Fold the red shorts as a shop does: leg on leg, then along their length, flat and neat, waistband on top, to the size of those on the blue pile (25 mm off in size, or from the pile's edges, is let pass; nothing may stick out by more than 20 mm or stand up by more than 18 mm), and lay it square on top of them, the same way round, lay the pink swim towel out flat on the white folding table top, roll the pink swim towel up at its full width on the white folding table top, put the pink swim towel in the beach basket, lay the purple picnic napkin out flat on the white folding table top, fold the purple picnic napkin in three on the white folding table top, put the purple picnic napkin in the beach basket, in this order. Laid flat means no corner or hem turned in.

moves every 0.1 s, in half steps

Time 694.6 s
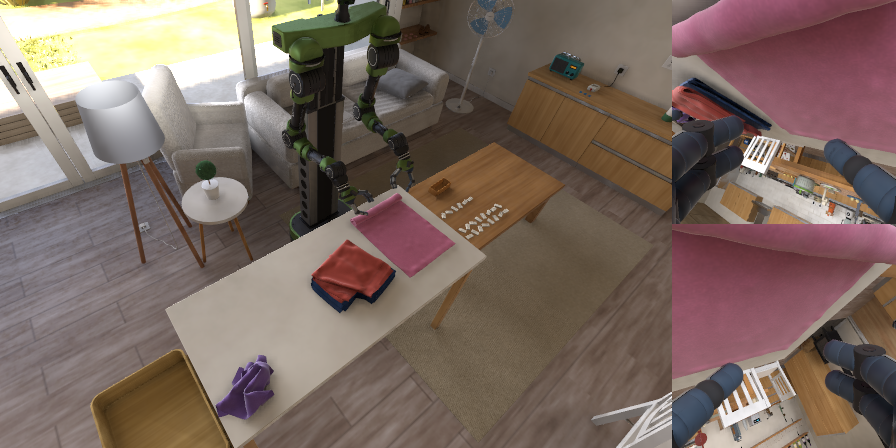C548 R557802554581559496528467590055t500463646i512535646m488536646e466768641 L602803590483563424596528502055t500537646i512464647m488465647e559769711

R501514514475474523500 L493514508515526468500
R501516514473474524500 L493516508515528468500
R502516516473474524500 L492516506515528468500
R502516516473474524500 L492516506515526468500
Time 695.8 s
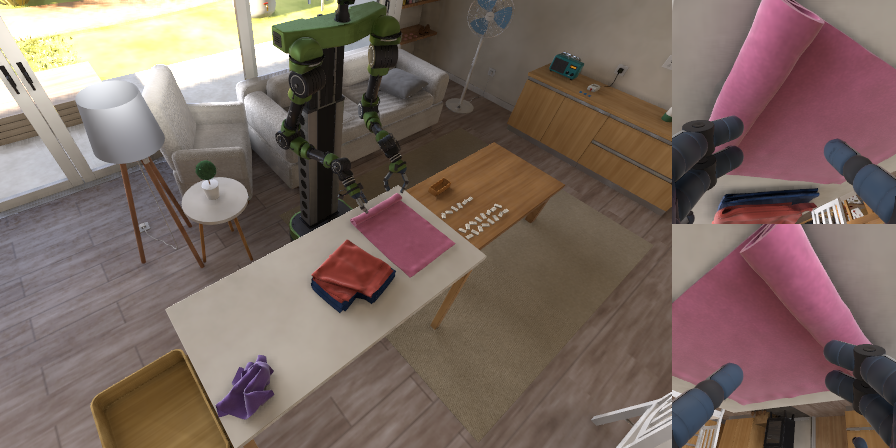C548 R555809561555583492491515598055t500463646i512535646m488536646e459766639 L596809594497586449590480462055t500537646i512464647m488465647e565768715

R503520520473476527500 L489518506517524466500
R503520520473476527500 L488520504517524466500
R503520520471476525500 L488520504518524465500
R503520520471476525500 L488520504518524465500
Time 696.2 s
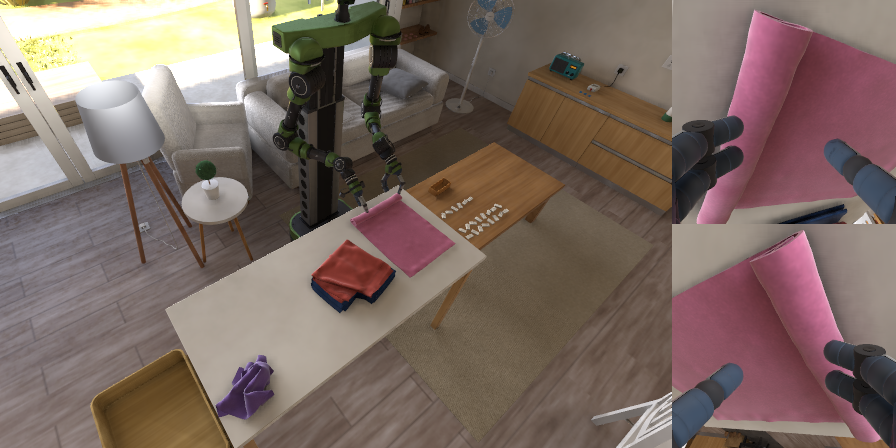C548 R554812564542589484473529592056t500463646i512535646m488536646e456766636 L593812595510590458577467446055t500537646i512464647m488465647e568768715

R505520519471476525500 L488520504518524465500
R503520520470476526500 L487520503518524465500
R505520522470476526500 L487520503517524466500
R505522522471476528500 L487522503513518474500
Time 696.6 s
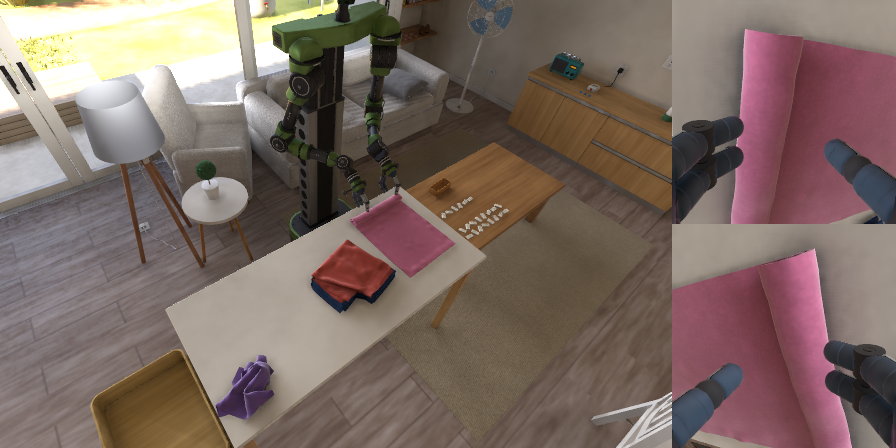C548 R554815566532591474456539581056t500463646i512535646m488536646e453766632 L591815596523591465562459433055t500537646i512464647m488465647e572768715

R506522521474478525500 L487520503509512483500
R507518515481484518500 L491516502
R506512511
R504506505495496504500
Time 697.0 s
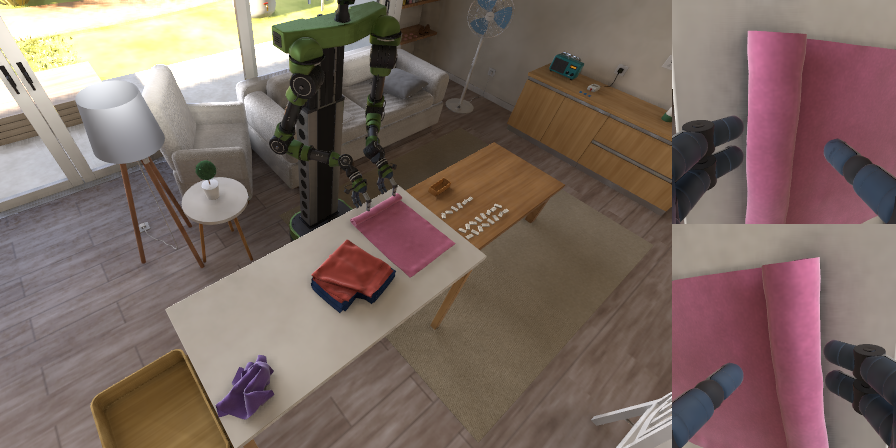C548 R554817568526591467446542573056t500463646i512535646m488536646e452766628 L589817596527591467557458430055t500537646i512464647m488465647e574769714

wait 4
R502504503
R502506503
hold
hold
R502504503
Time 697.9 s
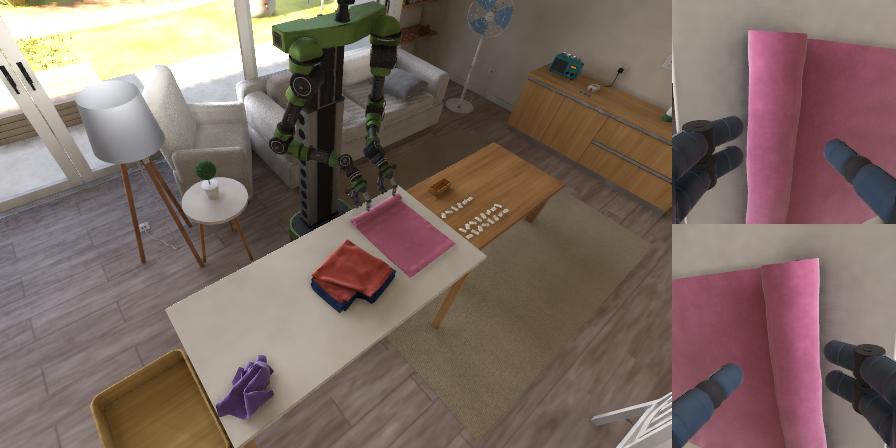C548 R554817568526591466446542572056t500463646i512535646m488536646e451766628 L589817596526591467557458430055t500537646i512464647m488465647e574769714

hold
hold
R506520498 L508520497
R511536494 L511536491
R514548492 L514550489
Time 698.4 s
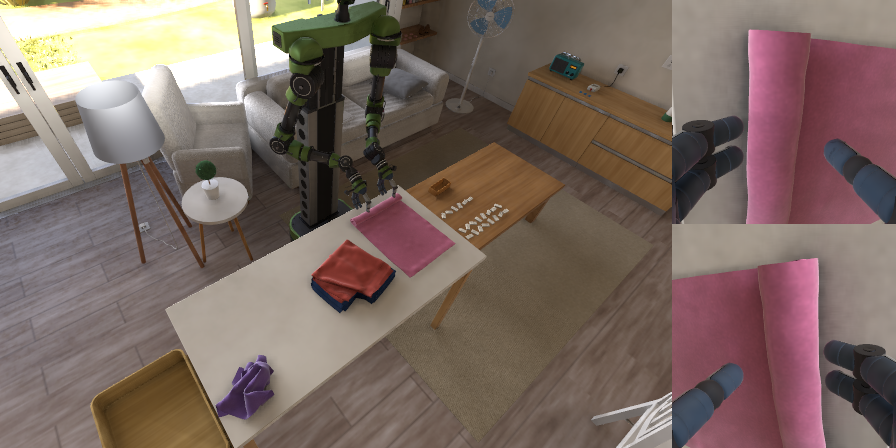C548 R554819568526591466446542572056t500463646i512535646m488536646e452766628 L589819596526591467557458430055t500537646i512464647m488465647e574769714

R515550490 L513552487
R512544493 L511546489
R509534495 L509536493
R508528497 L509528495
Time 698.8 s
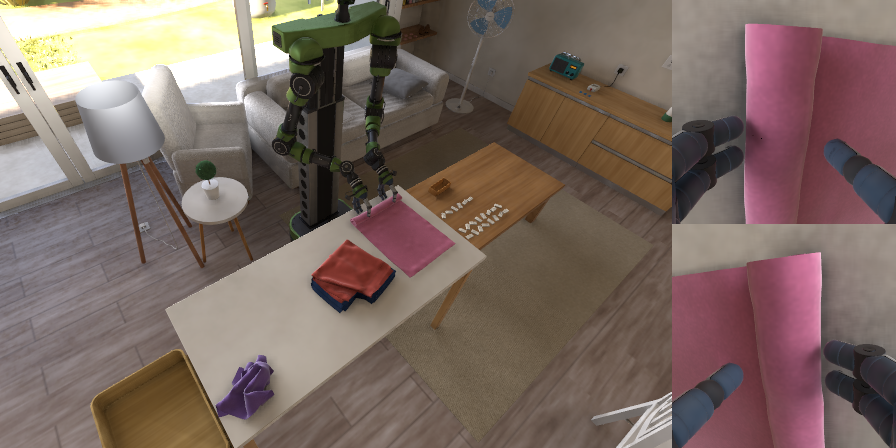C548 R555826566526591466446542572056t500463646i512535646m488536646e455767628 L591826594526591467557458430055t500537646i512464647m488465647e573769711

R507524499 L508524497
L506518498
R506512501
hold
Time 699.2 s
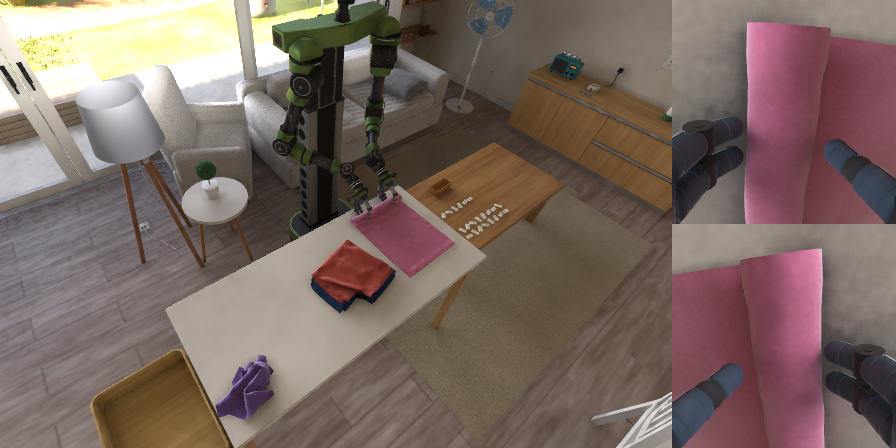C548 R556828566526591466446542572056t500463646i512535646m488536646e456767627 L591829594526591467557458430055t500537646i512464647m488465647e573770711

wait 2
Rt500504500i500496500m500496500 Lt500495500i500504500m500504500
Rt500512500i500488500m500488500 Lt500488500i500512500m500512500
Rt500512500 Lt500488500i500512500m500512500
Rt500512500i500488500m500488500 Lt500487500i500512500m500513500
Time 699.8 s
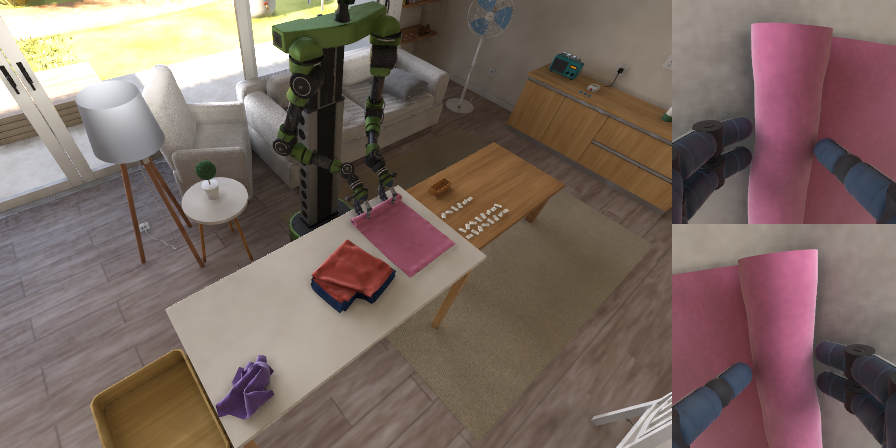C548 R556828566526591466446542572039t500471646i512527646m488528646e456767627 L591829594526591467557458430038t500528646i512473647m488473647e573770711

Rt500513499i500489500m500488500 Lt500487500i500512500m500513500
Rt500506499i500496500m500495500 Lt500497499i500502499m500502499
Rt500505498i500497499m500497499 Lt500493498i500505499m500505499
Rt500506498i500496499m500496499 Lt500493497i500506498m500506498
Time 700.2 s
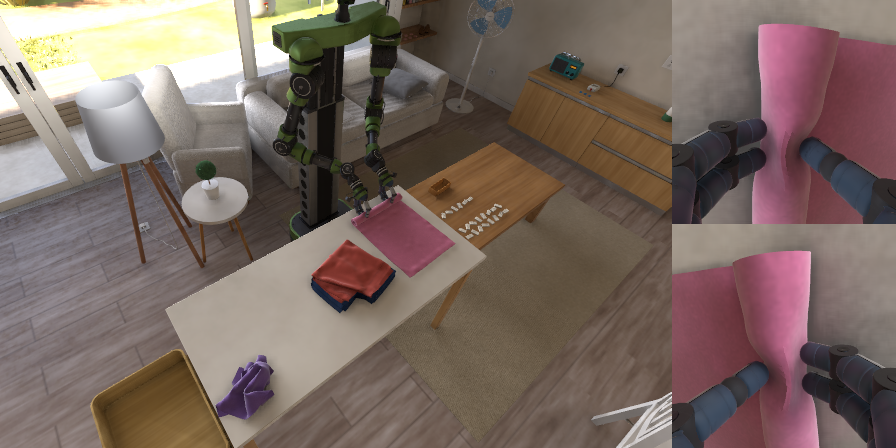C548 R556828566526591466446542572022t500481645i512520646m488519646e456767627 L591829594526591467557458430022t500519645i512480646m488480647e573770711

hold
hold
hold
R501506502i500498500 L504506499t500498500
R501508502m500498500 L504508499i500502500
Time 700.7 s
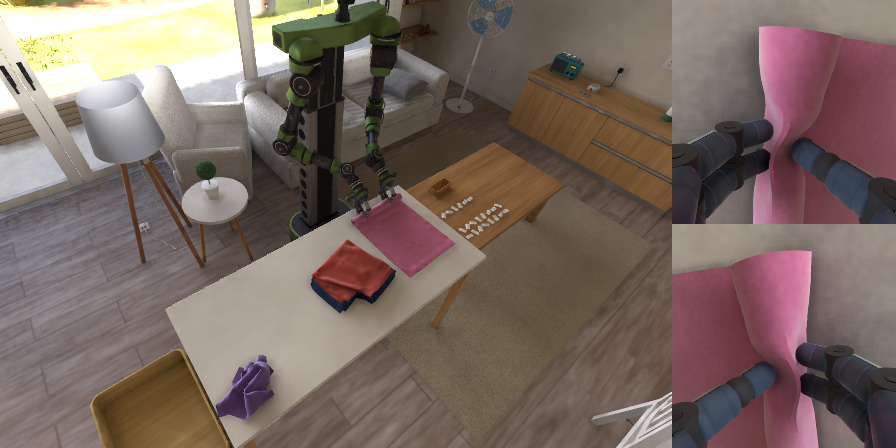C548 R556828566526591466446543572014t500485644i512516646m488517646e456767627 L591829594526591467557458430012t500514644i512484646m488485646e573770711

Rt500502500
R504510502i500498499 L504508499
R504510502m500498499 L504510499i500503499
R504510502i500497499m500497499
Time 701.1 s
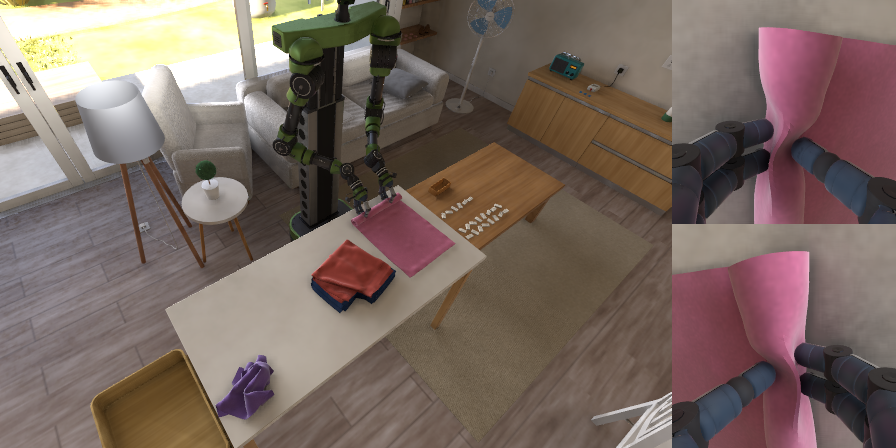C548 R556829566526591466446543572013t500485644i512515646m488516646e456767627 L591829594526591467557458430012t500514644i512484646m488485646e573770710

Rt500503500
hold
Rt500503499
Ri500498500
Rt500503499
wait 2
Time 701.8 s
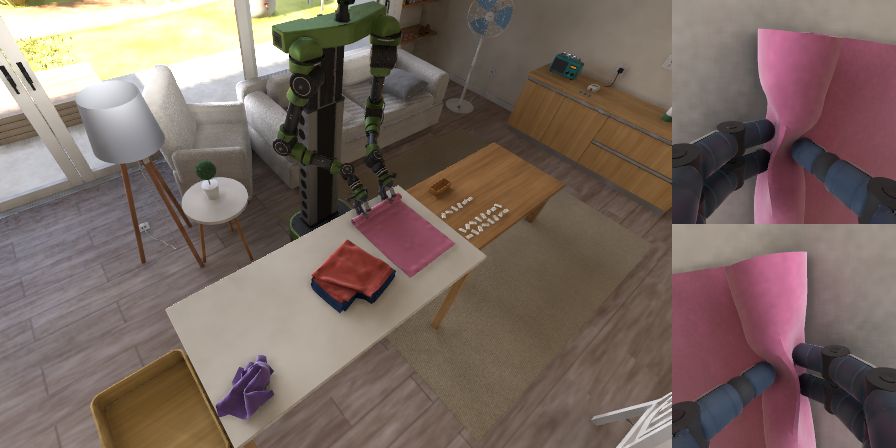C548 R556829566526590466446543572012t500485644i512514646m488515646e456767627 L591830594527591467557458430012t500514644i512485646m488485646e573770710

R505502496513502510500 L508502497513500510500
R508498494525502519500 L511498494523500520500
R511494491534500527500 L514494489532500528500
R514492492538498529500 L513494487536500530500
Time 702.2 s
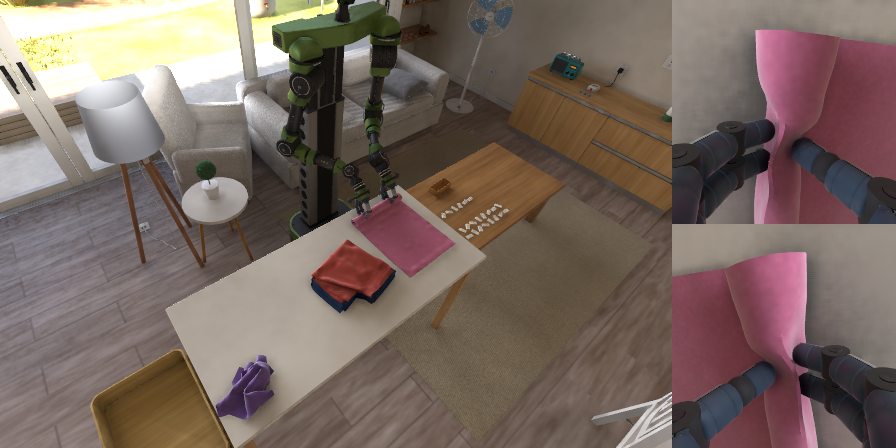C548 R556828565517596478443528577012t500486644i512514646m488515646e461769627 L592829593517596478561472426012t500514644i512485646m488485646e571771707

R514492492539498530500m500497499 L513492487538500531500
R514492492539498530500t500503499 L511492489538502531500
R514492492539498530500 L511492489538502531500t500498499
R514492492539498530500t500503499 L513492487538502531500
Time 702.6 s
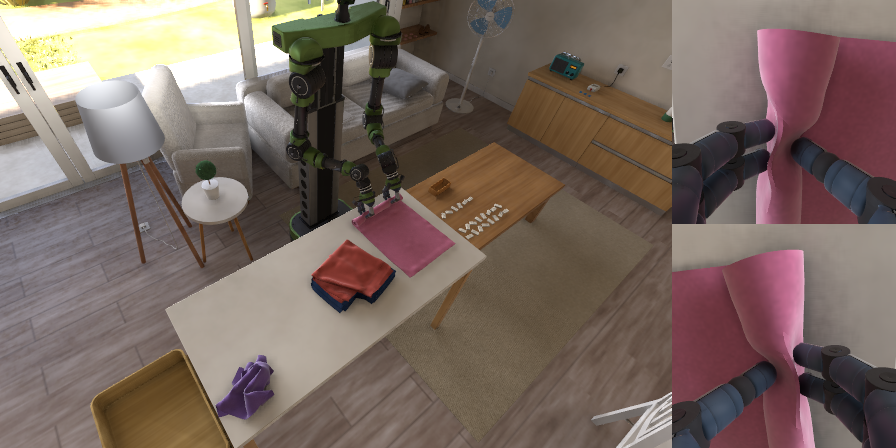C548 R558827564501600499440502580011t500486644i512515646m488515646e473772624 L593827592501600498563498423011t500513644i512485646m488485646e571773695

R513492490539500530500 L513492487538500531500
R513494490539500530500 L513496487539500530500t500498500
R511498489539500530500 L513498487539500530500
R513500487539500530500i500497499 L513502487538500531500
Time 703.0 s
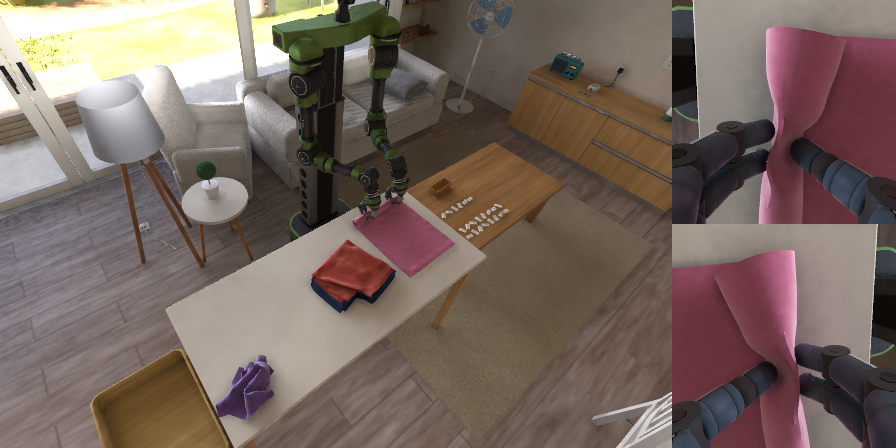C548 R559826563485597520442475577010t500487644i512515646m488515646e487773616 L594826590484597520561525425010t500512644i512485646m488485646e573773680

R513502487538500529500 L514502489538500531500
R511504489538500529500 L513504490536500530500
R513504490538500529500 L511504489536500530500
R513504490539500530500 L510504490536500530500m500503500
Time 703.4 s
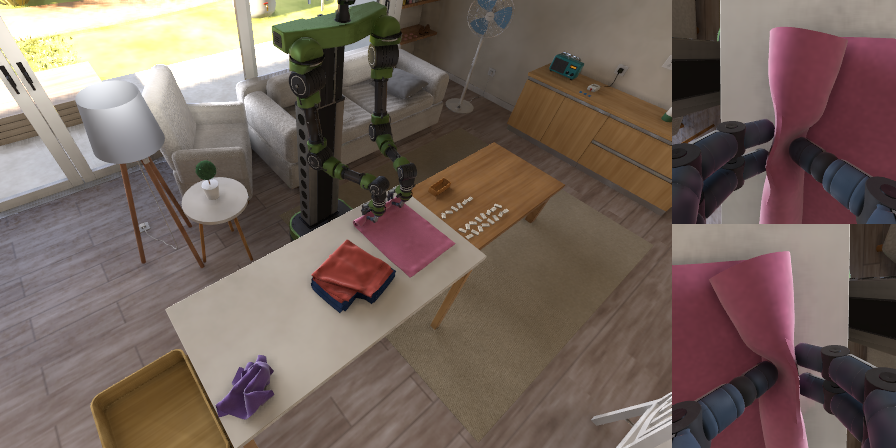C548 R560826561470587540448450569010t500487644i512514646m488515646e500771606 L595826589468587539555550433010t500512644i512485646m488485646e579770665

R511504489539500530500 L510504490538500531500
R510506490538500529500 L511506491538500531500m500503499
R510506490538500529500 L513506490538500531500t500498500i500503500m500504499
R509504493537500527500 L511506491535500528500
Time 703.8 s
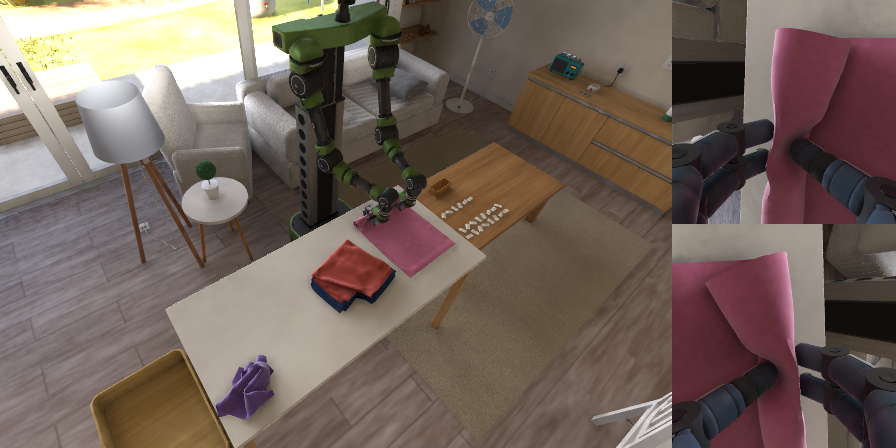C548 R561826560457570557458429556010t500487644i512514646m488515646e512767596 L596827588455570555544572446009t500512644i512485646m488486646e585765650

R509502495526500520500 L508502494526500520500
Lt500497499
Lt500498500
L501502502t500499500
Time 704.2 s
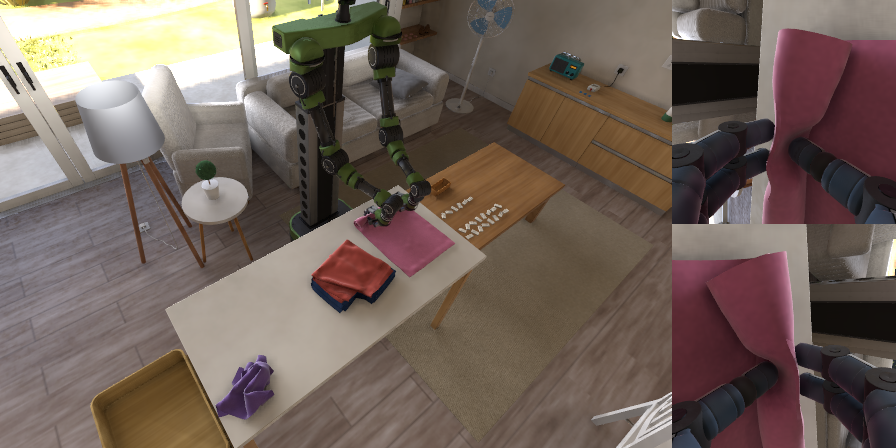C548 R561826560453562563463421549010t500487644i512514646m488515646e519763590 L596826587450561561539579453009t500512644i512486646m488486647e589760642

Li500502499m500502499
Lt500500501
Li500501500
Lm500501500
R502502499 L501502502
Lm500502500
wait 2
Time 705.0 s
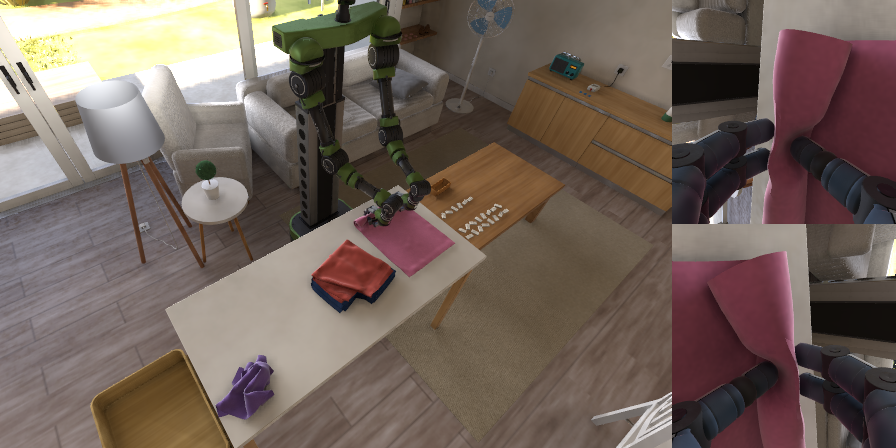C548 R561826560453562563463421549010t500487644i512514646m488515646e518763590 L596826588450562561539579452010t500513646i512485647m488486647e589760642

R508506494495500497500i500498499 L506506495493500495500
R511510489488500491500t500495501i500503500m500503500 L511510489488500491500t500505500i500496500m500496500
R515512483483500488500t500484502i500514501m500514501 L515514483483500488500t500516500i500486500m500486500
R515512483480500485500t500477502i500520501m500520501 L515514483480500485500t500522500i500480500m500479500
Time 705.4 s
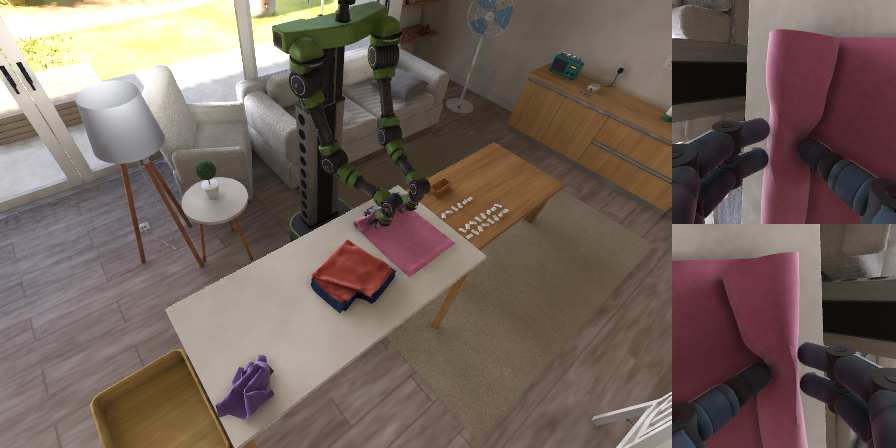C548 R563827558456568559459426554025t500479645i512521647m488521646e517764591 L597827586453568557543574448026t500522646i512478647m488479647e588761643

R515506483474500480500t500480501i500518501m500518501 L514506486474500480500t500519500i500482500
R511500489469500476500i500511500m500511500 L511498489469500474500m500489499
R511494491463500473500 L509494493464500470500t500508499m500495499
R508492494462500471500t500496500 L508492494462500469500t500507500
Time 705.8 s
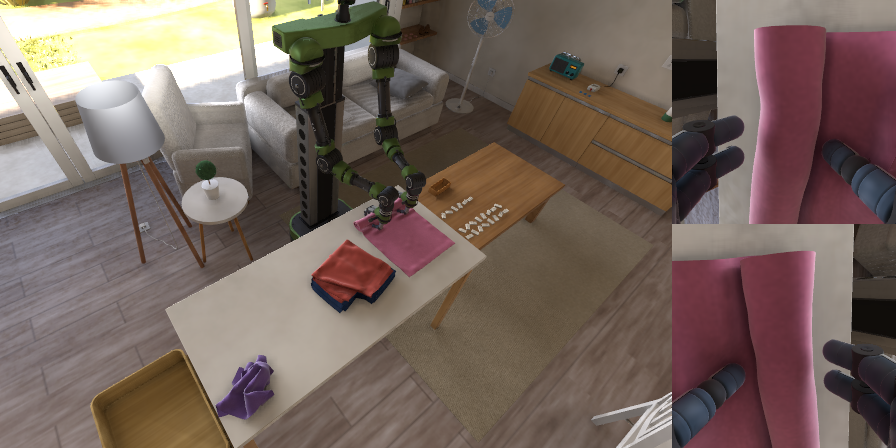C548 R564827555466582546451443566054t500464646i512535647m488535647e512767596 L599827583464582544552557436055t500536645i512464647m488465647e585765651

R509490493461500470500 L509492493461500470500
R509490493461500470500t500499500 L509490493461500470500t500501500
R509490493461500470500 L509490493461500470500t500499500
R509490493462500471500t500501500 L509490493464500470500t500498500
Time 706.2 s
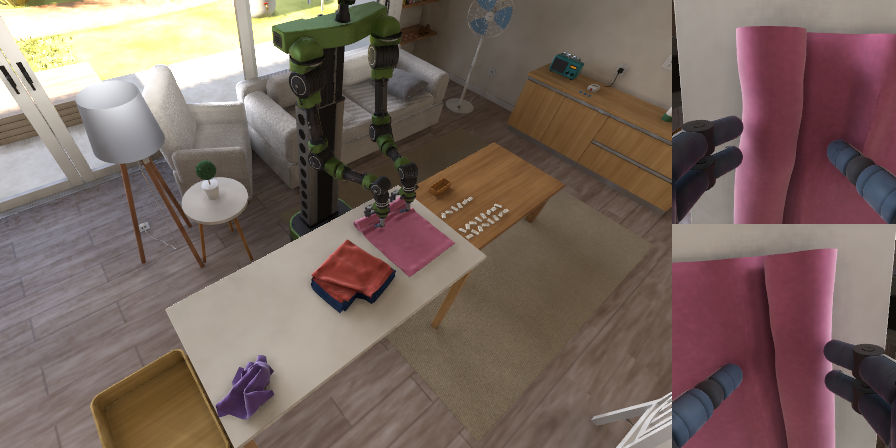C548 R566825554481595526443468576056t500462646i512535647m488536647e502771605 L601826582480595524560532427057t500539645i512464647m488464646e579770663

R508494494472500481500 L508494494474500480500
R505498496484500490500 L506498498486502488500
hold
R504504499
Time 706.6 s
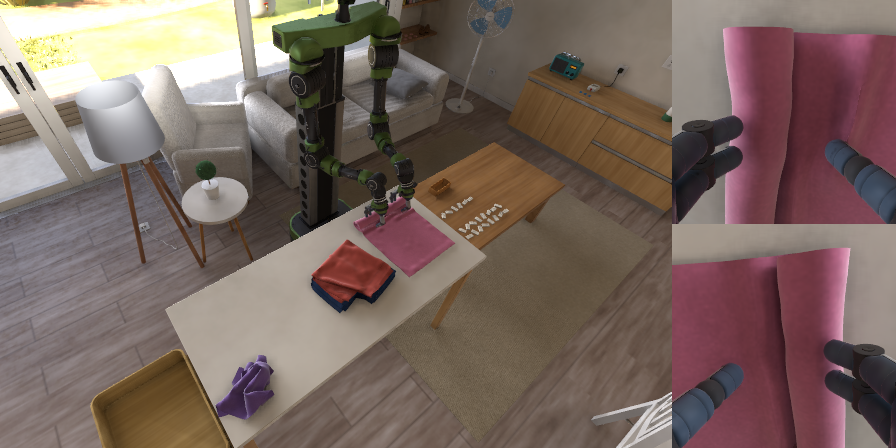C548 R566824553488598517441479578055t500463646i512535647m488536647e496772609 L601825581487598516561521424056t500537646i512464647m488464646e577771670

hold
hold
hold
R500498503493500495500 L500496503493500495500
R498492507487500490500 L498492507487500490500
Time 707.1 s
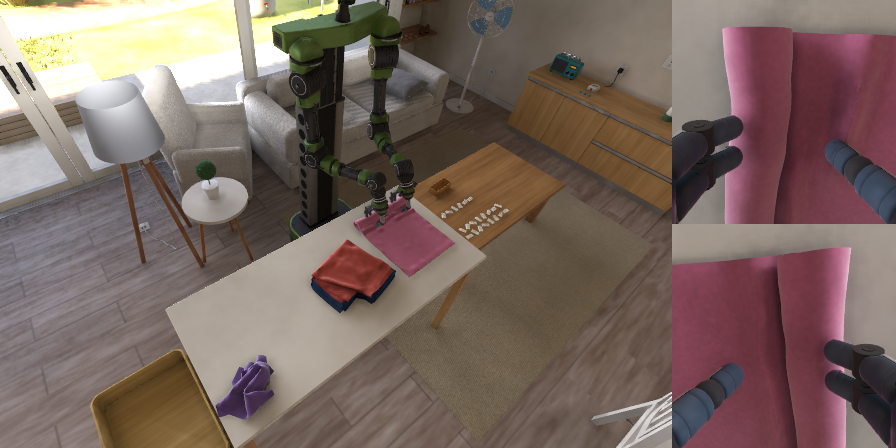C548 R566824553489598515441481578055t500463646i512535647m488536647e496772610 L601824581488598514562519424056t500537646i512464647m488464646e576772670

R495488509480500485500 L493486511480500485500
R494486512476500483500 L491486515479500483500
R490494516475500481500 L488492517475500481500
R486500521471500480500 L488500520473500478500
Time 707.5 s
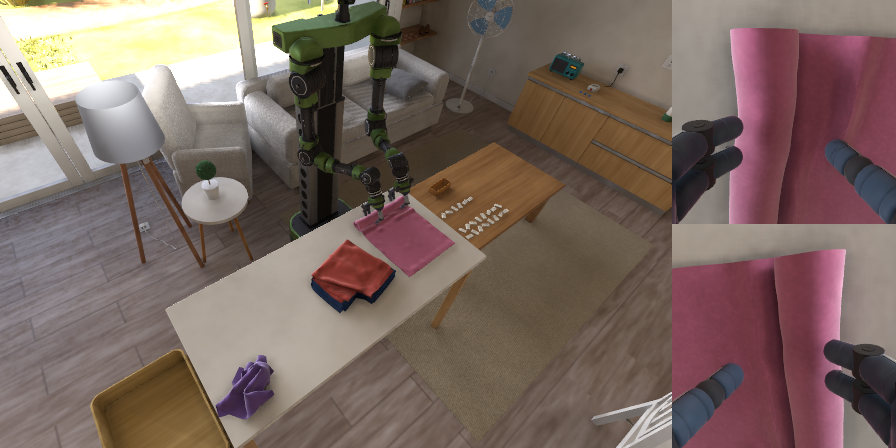C548 R565822555498600503440497580055t500463646i512535647m488536647e488773615 L600822583498600502563503422056t500537646i512464647m488464646e573773679

R483504524470500478500 L483506524470500475500
R483506526469500476500 L483506524469500474500
R484510525469500476500 L485510522470500475500
R487516523469500476500 L488516520470500478500
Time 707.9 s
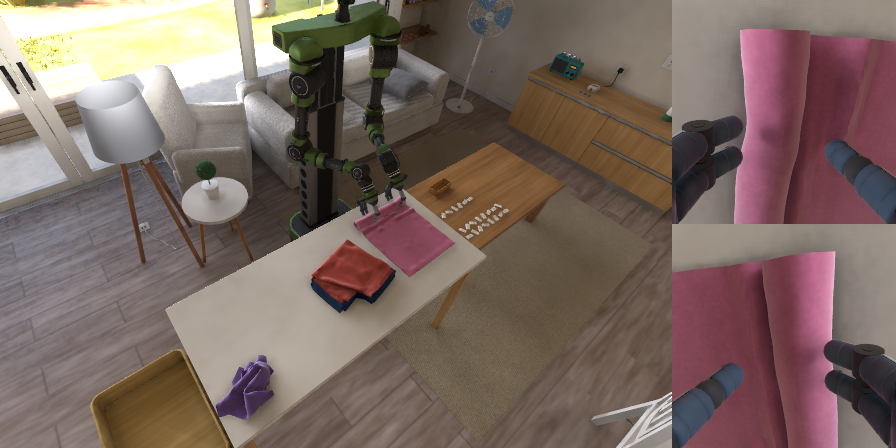C548 R562822558511598485441519579055t500463646i512535647m488536647e475772623 L597822586512598485562481424056t500537646i512464647m488464646e571773693

R489522519470500478500 L491520517470500478500
R491524515470500478500 L492524516470500478500
R494532512471500477500 L494530512471500477500
R499536511473498478500 L496536508473500478500
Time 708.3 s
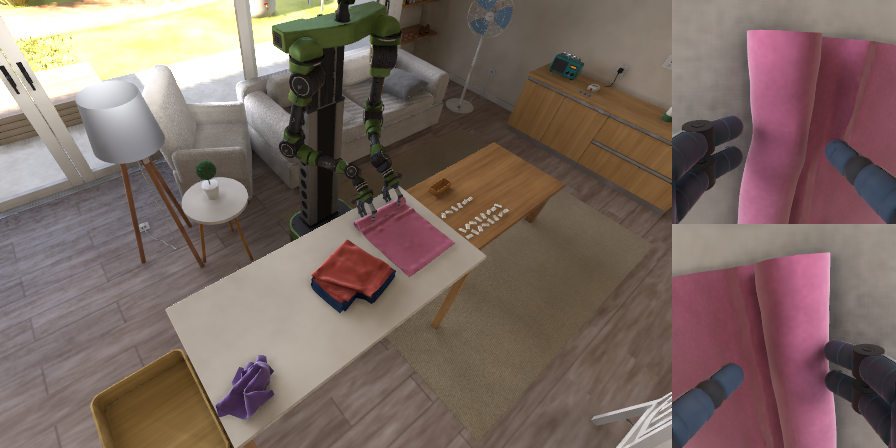C548 R560826560523592469445539574055t500463646i512535647m488536647e464770627 L595826588524592470558461429056t500537646i512464647m488464646e571771704

R502532509480498485500 L500530503479502483500
hold
hold
hold
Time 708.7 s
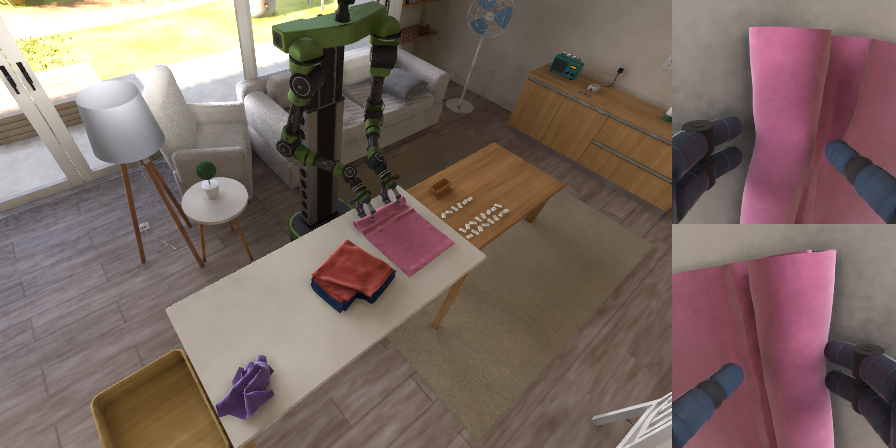C548 R560828560528588463447547571055t500463646i512535647m488536647e461769627 L595828588529588463555453431056t500537646i512464647m488464646e572771707

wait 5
R502504503
hold
hold
hold
Rt500504500i500495500m500496500 Lt500496500i500504500m500504500
Rt500512500i500488500m500488500 Lt500488500i500512500m500512500
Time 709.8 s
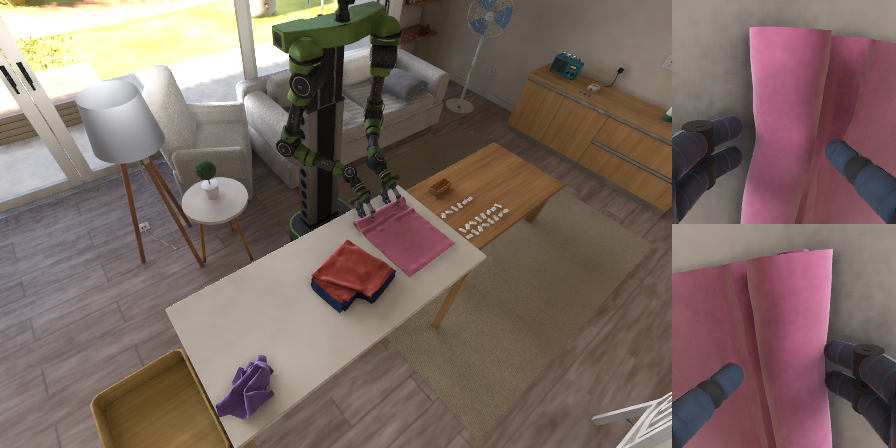C548 R560828561528588463447547571054t500464646i512535647m488535647e460769627 L595828588529588463555453431055t500537646i512464647m488464646e572771707

Rt500512500i500488500m500488500 Lt500488500i500512500
Rt500512500i500487500m500488500 Lt500488500i500513500m500512500
Rt500513500i500487500m500488500 Lt500487500i500513500m500512500
Rt500503499i500497499m500498499 Lt500494500i500505500m500505500
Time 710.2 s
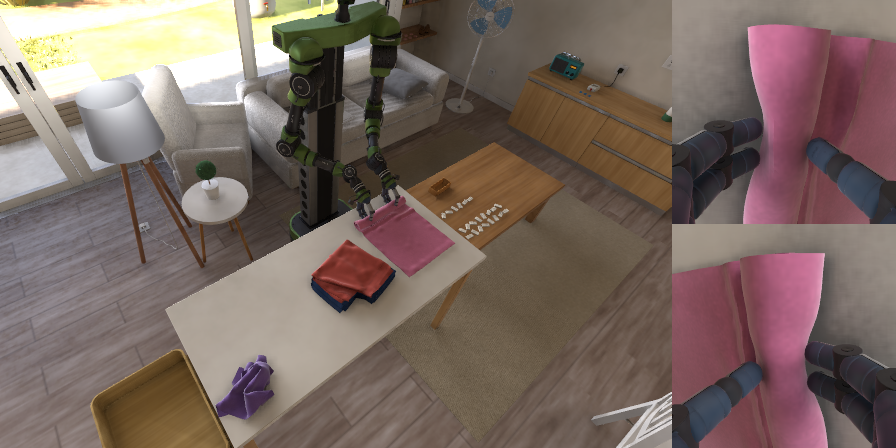C548 R560828561528588463447547571026t500478646i512521647m488522647e460769627 L595828588529588463555453431027t500522646i512479647m488478647e572771707

Rt500506498i500495498m500495499 Lt500495498i500504498m500503499
Rt500507498i500494498m500494499 Lt500494498i500506498m500505499
Ri500494499m500494499
Rt500505499
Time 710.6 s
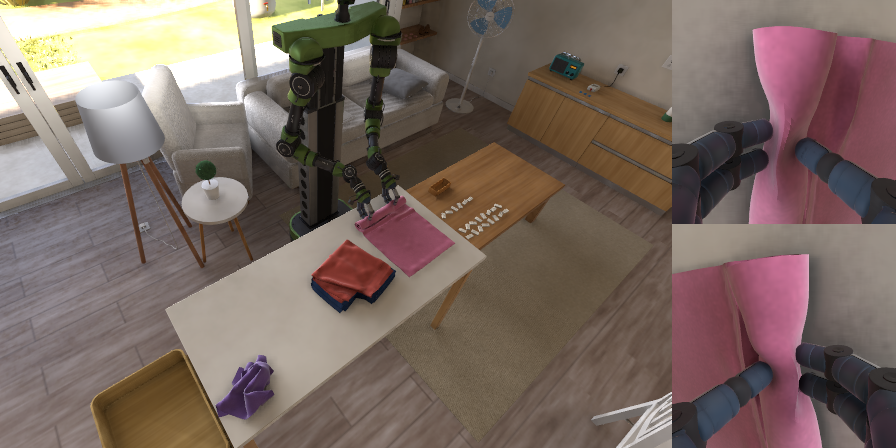C548 R560828561528588463447547571016t500483644i512516646m488517646e460769627 L595828588529588463555453431016t500516644i512484646m488482646e572771707

Rm500497499 L504504499i500502500
R504506502i500497499 L504506499t500497499i500502500m500502499
R504508502 Lm500502499
R504510502 L504508499
L504508499m500502500
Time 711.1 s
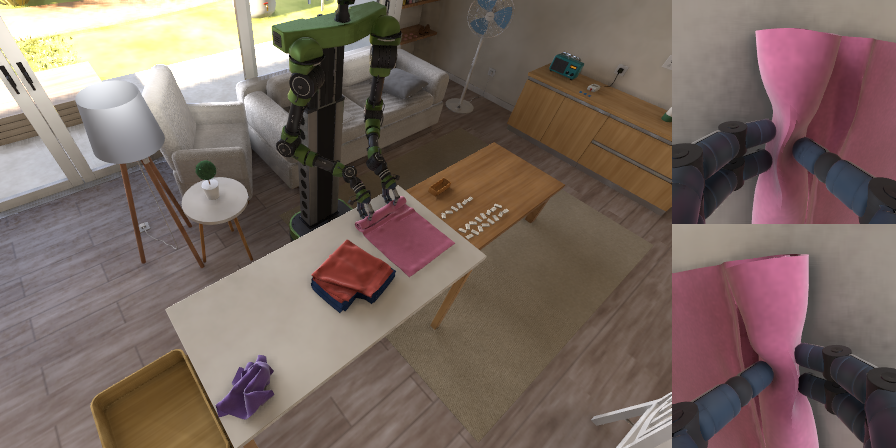C548 R560829561528588463447547571014t500484645i512515646m488516646e461769627 L595829588529588463555453431012t500515644i512486646m488485645e572771707

R503510500 L504510499
R503510500 L504510499
Li500502499
Lt500497499
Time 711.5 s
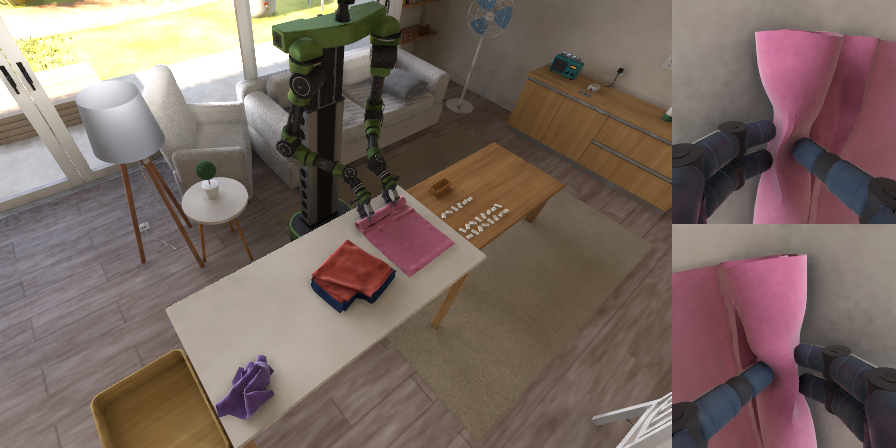C548 R560829561528588463447547571014t500484645i512515646m488516646e461769627 L595830588529588463555453431012t500514644i512486646m488485646e572771707

hold
hold
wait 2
R503500500513500510500 L504500499513500510500
R503496500525500519500 L504496499525498521500
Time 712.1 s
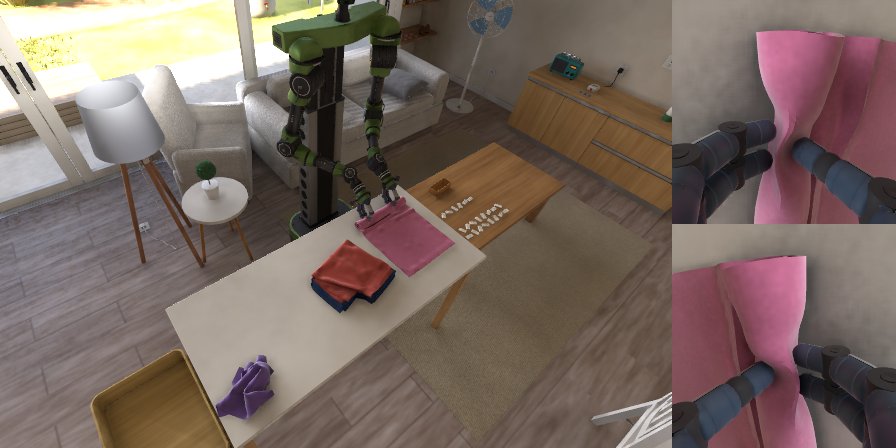C548 R560829560526590465446543572013t500484644i512514645m488515646e461769627 L595829588528590466557456430011t500514644i512486646m488485646e572771706

R504492499535500526500 L504492499535500528500
R506492501539500530500t500503499 L504492499539500533500
R507492502540498532500 L503492498540502532500
R505492503543498532500 L503490498539502533500
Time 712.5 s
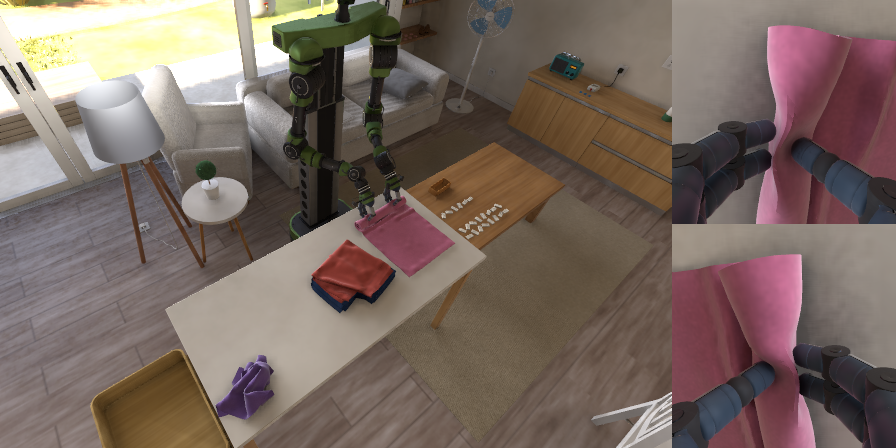C548 R560828561511598485442519579012t500485644i512514645m488515646e469771625 L595828589512598486562481424011t500514644i512486646m488485646e570772699

R505492503543498532500 L503492500542502533500
R504492502543498532500 L503492500540502535500
R504492502542498531500 L504492499542502533500
R504492502540500532500 L504492499540500532500
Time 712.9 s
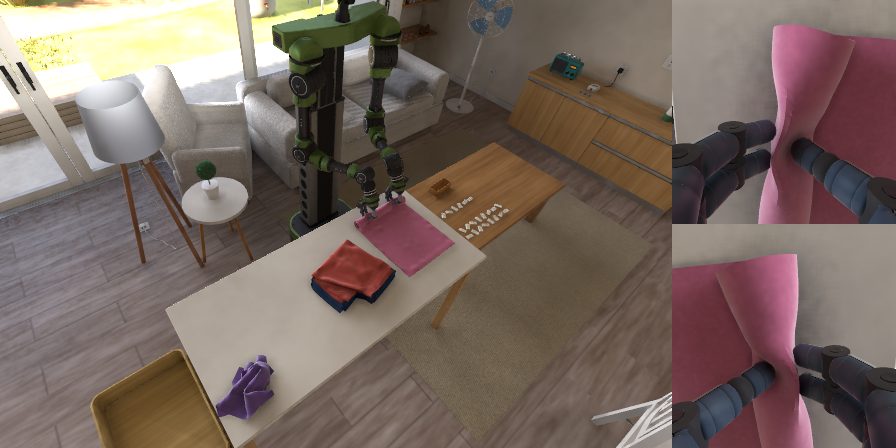C548 R560826561494599509440490579012t500485644i512514645m488515646e481773620 L595826589493599508563510423010t500513644i512486646m488485646e572773686

R504494502540500532500 L504494499540500532500
R504498499540500532500 L503498498540500532500
R504502499542500531500 L504502499539500533500
R503504498542500531500 L504504499539500533500m500502499
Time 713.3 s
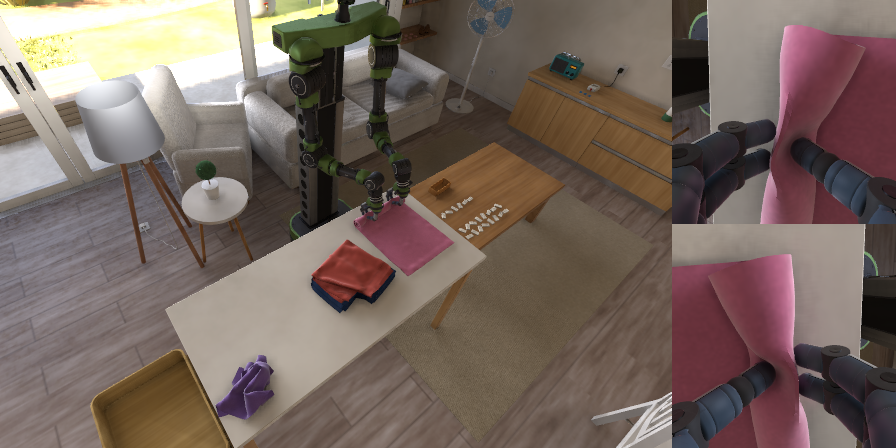C548 R559826562478593531444462574012t500486644i512514646m488515646e494772611 L594826590476593529558538428010t500513644i512486646m488485646e576772672

R504504499540500532500m500498500 L503504500539500533500
R504504499540500532500 L503504500540500532500
R504504499540500532500 L504504499542500533500
R505504496540500532500i500497500 L506504498540500532500
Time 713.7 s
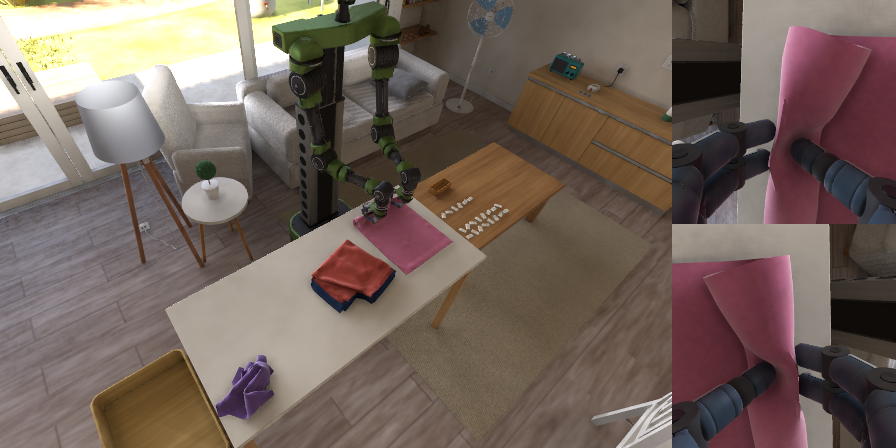C548 R559826562463578550453437562011t500486644i512514646m488514646e505770602 L594826590461578549549563439010t500513644i512486646m488486646e581768659

R506504495542500531500t500502500 L506506495540500532500
R507506492540500532500 L506506495539500533500
R508506494540500532500t500503500m500498499 L506506495539500533500
R506506495538500529500i500497499 L508506494538500531500
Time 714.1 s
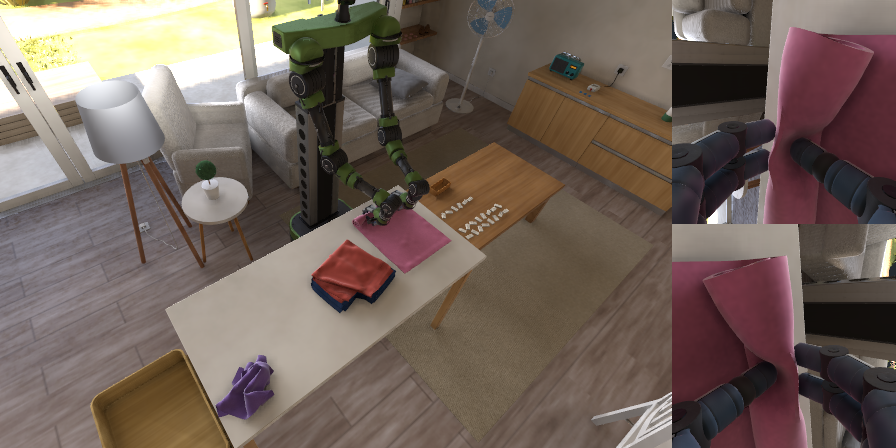C548 R560826562451557566466418545010t500487644i512514646m488514646e518764590 L594826590448557564536582456010t500513644i512486646m488485646e588761644

R505504496527500522500m500497499 L506504498527500522500
Rt500503499i500496499
R503502500
L501502502
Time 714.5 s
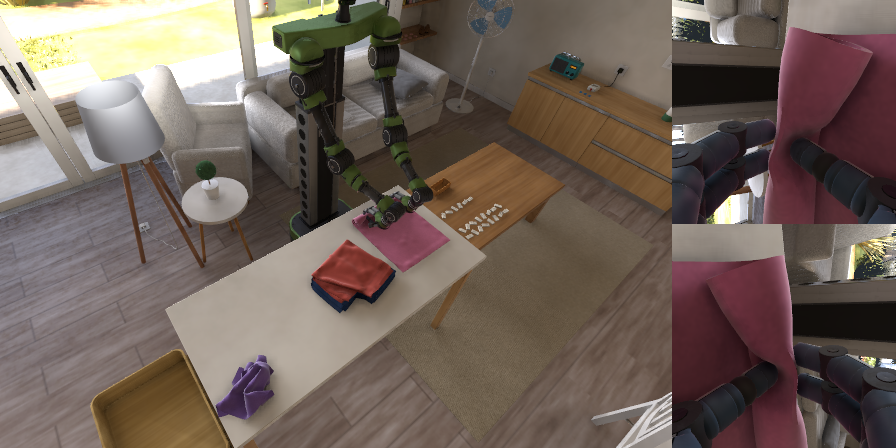C548 R560826561447547571472412537009t500487644i512513646m488513646e525758584 L594826590445547569530588464010t500513644i512486646m488486646e593755634

hold
hold
Rt500502500i500497499m500498500
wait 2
R502502499t500501499 L500502503
Rt500501500i500498500m500499500
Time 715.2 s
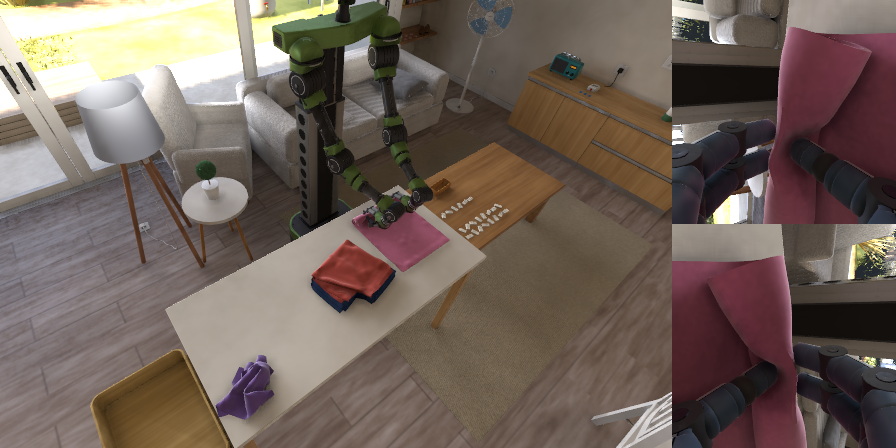C548 R560826561447547571472412538009t500487645i512513646m488513646e524758584 L594826590445547569530588464010t500513644i512486646m488486646e593755634

hold
Rt500501500
Ri500498499
hold
Rm500499500
R504504499498500497500t500498500i500501500m500501500 L505506496496500498500t500501501i500501500m500499500
R509510493492500493500t500490501i500509500m500510500 L508510491492500493500t500510502i500491501m500491501
R513514487486500488500t500480501i500519500m500519500 L513514487486500488500t500520502i500482501m500482501
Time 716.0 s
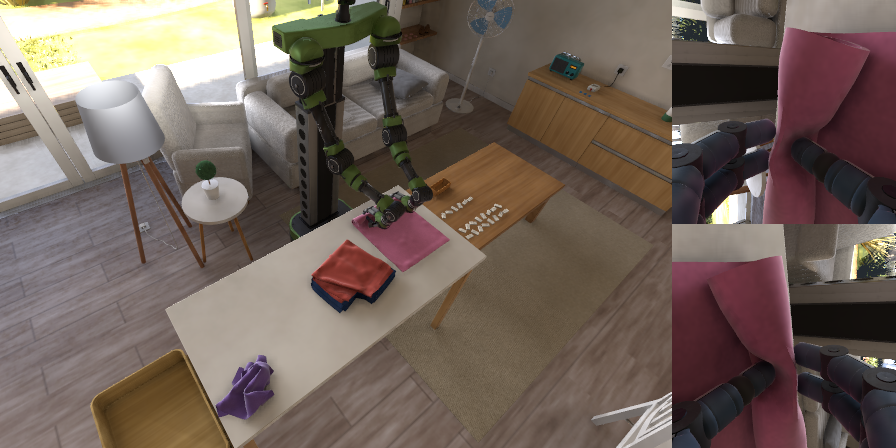C548 R560826561447548570471412538012t500485645i512514647m488514647e524759584 L594826589445548568530588463011t500513644i512486646m488485646e592755635

R516516485482500486500t500479500i500521500m500520500 L514516486483500485500t500522501i500479501m500481501
R516514485476500483500 L514514486478500482500t500520500m500486500
R513506487470500478500 L513508487471500477500t500510500
R511502489463500473500t500491500 L511504489463500473500t500510501
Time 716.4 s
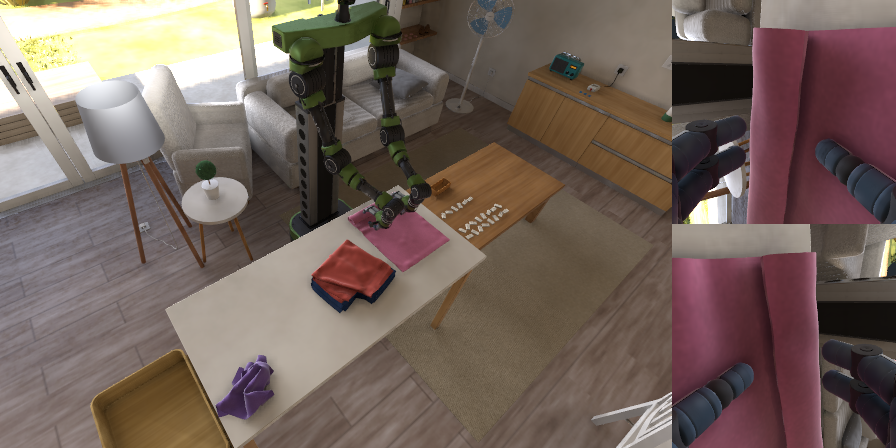C548 R562827559453561563463421549048t500470645i512535647m488535647e520761588 L596828587450561561539579453048t500531645i512465647m488466647e590759640

R510500490461500470500t500490501 L511500491461500470500t500511501
R510498490461500470500t500489501 L511498491461500470500t500512501
R510496490461500470500t500490501 L511494491460500468500t500511501
R511494489458500469500 L511494489460500468500t500509500
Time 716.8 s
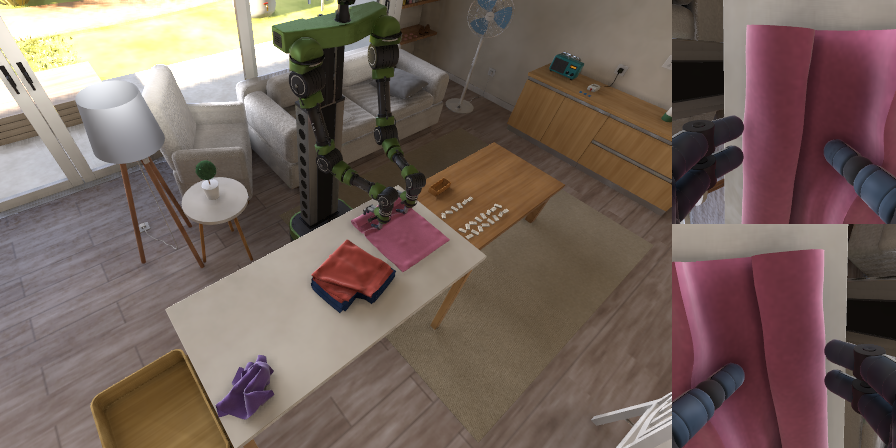C548 R564827557465581548451441564056t500462645i512536647m488536647e510768597 L598827585463581546551559437056t500538646i512464647m488464647e584766653

R511492489458500469500t500494500 L511492489460500468500
R513490487458500469500t500497500 L513492487460500468500
R516488485460500468500t500503500 L516490485460500468500t500496500
R518488481460500468500t500505500 L519490482460500468500t500494500
